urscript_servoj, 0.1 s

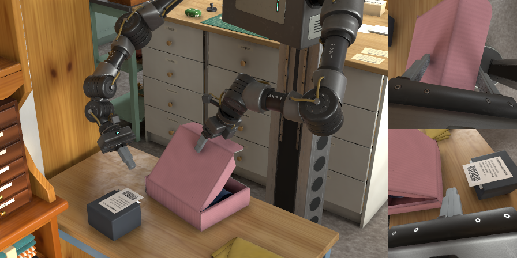R joints 57 17 -94 42 -35 39 22, 579 -85 123, -2 80 -60, 100 7 7, 0. L joints 47 31 -80 115 -58 -36 64, 376 55 188, 11 -47 -88, -99 -7 -8, 88. Torso joints 930. Base. Camera 1425 1277 1109, -55 -68 -47, -78 63 0
servoj([0.9889, 0.3006, -1.6408, 0.7283, -0.6100, 0.6725, 0.3890]) # right
rq_move(255) # right
servoj([0.8243, 0.5379, -1.4017, 2.0142, -1.0105, -0.6206, 1.1096]) # left
rq_move(51) # left
set_torso([0.930])
set_base([0.000, 0.000, 0.0000])

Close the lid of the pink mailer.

servoj([0.9909, 0.2926, -1.6491, 0.7177, -0.6094, 0.6625, 0.3877]) # right
rq_move(254) # right
servoj([0.8094, 0.5374, -1.4057, 2.0142, -1.0035, -0.6282, 1.1066]) # left
rq_move(52) # left
set_base([0.000, 0.000, 0.0002])
